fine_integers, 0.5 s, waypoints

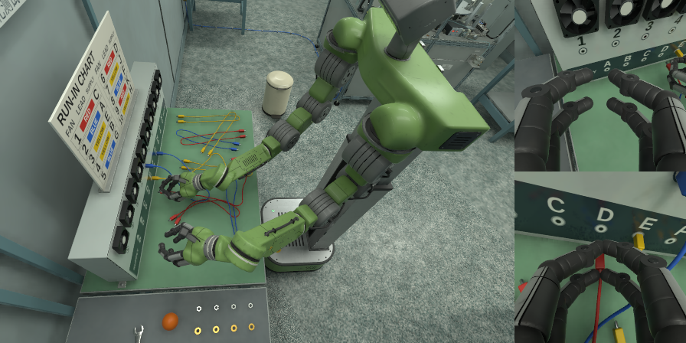R 686 96 70, 82 -12 -56, 3 -97 26, 0, tips 18 -2 146, 18 7 147, -18 7 146, -18 -8 146. L 619 348 217, 78 -28 -56, -34 -94 0, 15, tips 18 16 146, 18 -16 147, -18 -16 147, -18 16 146. Base. Camera 473 593 941, -13 -55 -82, -99 7 11
68566,9551,6997,25868,2197,13490,0,1842,-154,14622,1842,718,14715,-1842,701,14625,-1842,-822,14622,61877,34838,21735,26014,-4497,13782,1508,1843,1553,14636,1842,-1555,14660,-1842,-1563,14653,-1842,1581,14639,0,0,0

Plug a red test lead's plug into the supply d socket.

71731,9645,6895,25974,1694,12803,0,1842,3118,12142,1842,-3962,10771,-1842,-3770,10921,-1842,3661,11027,61940,34869,21681,26014,-4493,13771,1538,1843,1571,14716,1842,-1578,14668,-1842,-1555,14657,-1842,1607,14628,12,-7,-1
